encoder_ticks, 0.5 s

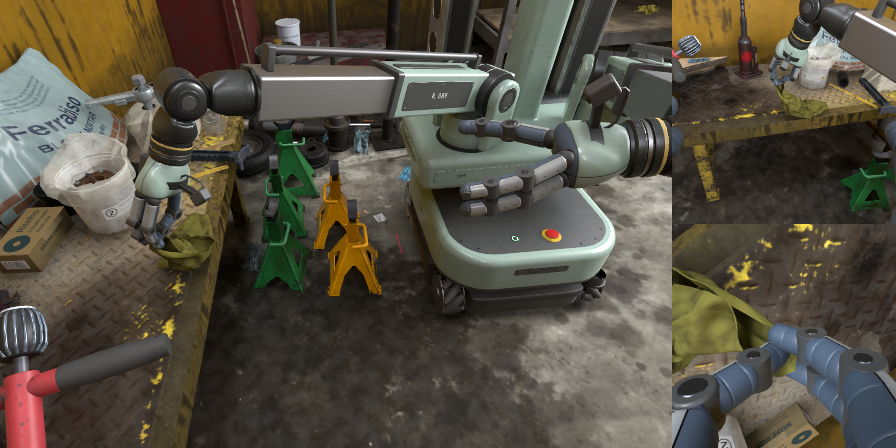R joints 61 105 245 0 -77 -32, 422 -830 569, 23 -41 -89, 83 -40 39, 0, tips 0 -5 146, 12 -1 146, -12 5 148. L joints -29 106 243 76 -81 19, 540 -370 760, -27 -95 -18, -96 28 0, 126, tips 0 75 145, 12 -74 147, -12 -74 147. Torso joints 106. Camera 916 -546 1024, -73 3 -68, 8 100 -4
2736,3241,245,2045,1170,1688,0,0,-5,146,12,-1,146,-12,5,148,1718,3259,243,2918,1129,2260,126,0,75,145,12,-74,147,-12,-74,147,106

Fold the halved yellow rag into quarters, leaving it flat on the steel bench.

2686,3181,260,2050,1248,1738,0,0,4,142,12,-5,144,-12,-4,144,1718,3259,244,2918,1129,2260,126,0,75,145,12,-74,147,-12,-74,147,106
